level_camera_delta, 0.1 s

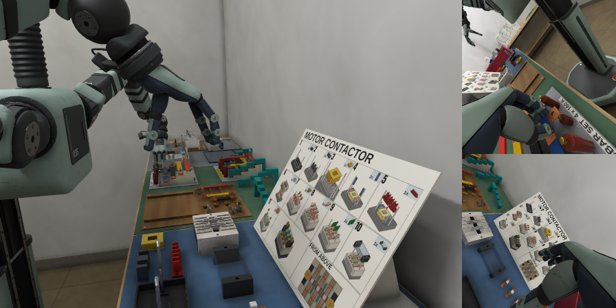R -82 90 480, -1 100 0, 89 1 46, 81, tips 13 -10 103, 18 89 104, 3 90 105, -11 90 102. L -308 338 1229, 1 100 -5, -18 5 98, 11, tips 13 -27 105, 20 -50 106, 5 -51 105, -8 -36 47. Base. Camera 394, -1 23 97, 100 4 0

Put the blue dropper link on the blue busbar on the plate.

R500500500500500500500 L501504500499499501489t502485495i499508497m500507497r500500500 B500500500
